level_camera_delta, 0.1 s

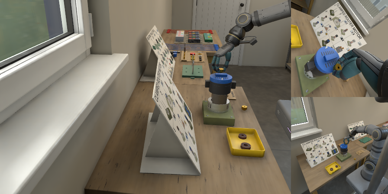R 320 369 1118, 1 100 0, -94 1 -35, 17, tips 11 24 104, 17 54 105, 3 54 105. Base. Camera 575, 0 40 91, 100 1 0

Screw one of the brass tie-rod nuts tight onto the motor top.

R499500501501556501485t503519493i500487496m501493498 B500500500
